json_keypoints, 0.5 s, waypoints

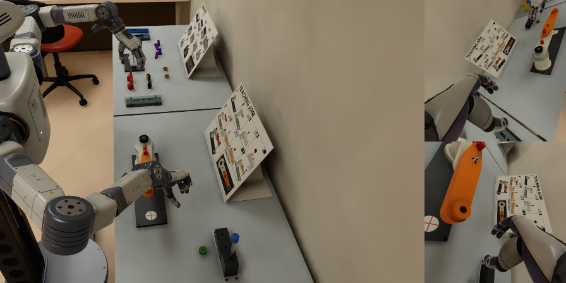R 547 -202 142, 35 -19 -92, 47 89 -1, 47, tips 15 16 124, 24 78 125, 6 77 125, -10 40 66, -21 39 59. L 421 410 305, 0 0 -100, -82 58 0, 65, tips 15 -7 125, 24 -87 126, 7 -87 126, -10 -41 66, -22 -39 60. Base. Camera 430 -1038 1119, 18 73 -65, 98 -20 6
{"right": {"points": [505.2, -178.7, 252.5, 531.0, -231.6, 142.7, 562.2, -172.2, 142.0], "thumb": [15.2, 15.6, 124.4], "index": [23.7, 77.9, 125.1], "middle": [6.1, 77.4, 124.6], "ring": [-10.0, 40.1, 65.6], "little": [-21.1, 39.4, 59.2]}, "left": {"points": [421.4, 410.3, 425.2, 386.7, 434.4, 305.2, 455.9, 385.7, 305.2], "thumb": [15.3, -7.0, 124.6], "index": [24.0, -86.6, 125.6], "middle": [6.7, -86.6, 125.5], "ring": [-9.8, -40.7, 65.6], "little": [-21.6, -39.1, 59.7]}, "base": [0.0, 0.0, 0.000]}

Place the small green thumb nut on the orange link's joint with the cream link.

{"right": {"points": [602.7, -328.9, 180.5, 585.9, -359.0, 60.5, 620.4, -298.8, 60.6], "thumb": [15.2, 14.6, 124.5], "index": [23.7, 78.9, 125.1], "middle": [6.2, 79.1, 125.1], "ring": [-10.0, 40.1, 66.6], "little": [-21.4, 39.5, 59.8]}, "left": {"points": [421.4, 410.1, 425.3, 386.7, 434.3, 305.3, 455.9, 385.6, 305.3], "thumb": [15.5, -7.2, 124.6], "index": [24.0, -86.8, 125.6], "middle": [6.6, -87.5, 125.5], "ring": [-9.8, -40.6, 65.3], "little": [-21.3, -38.8, 59.3]}, "base": [0.0, 0.1, 0.000]}
